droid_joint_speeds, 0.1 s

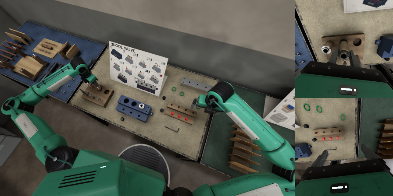R joints 100 58 -85 115 -79 100 -122, 504 -281 233, 0 0 -100, 0 -100 0, 110. L joints 84 73 -82 108 89 -93 14, 525 437 130, 0 0 -100, -35 -94 0, 36. Torso joints 593. Base. Camera 209 -113 942, 36 18 -92, 31 -95 -7

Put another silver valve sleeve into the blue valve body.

[0.00, 0.00, 0.00, 0.00, 0.00, 0.00, 0.00, 0.00, 0.02, -0.01, 0.02, 0.00, 0.02, -0.04, 0.01, 0.76, 0.000, 0.000, 0.000, 0.00]
